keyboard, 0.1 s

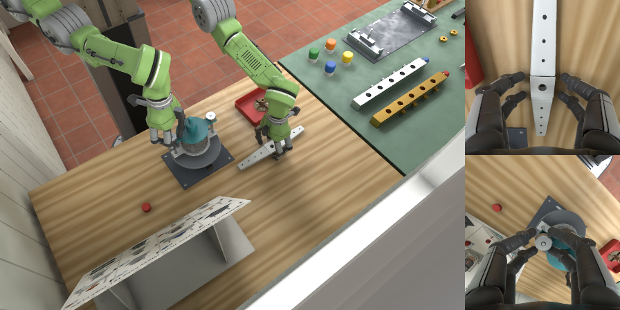R -171 724 498, 0 100 0, 30 0 95, 17, tips 18 -17 147, 18 17 146, -18 17 146, -18 -17 147. L 124 885 572, 0 100 0, 58 0 -81, 56, tips 18 36 147, 18 -36 147, -18 -36 147, -18 36 147. Base. Camera 901, 0 85 52, 100 0 0

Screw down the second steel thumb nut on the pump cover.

R> q13
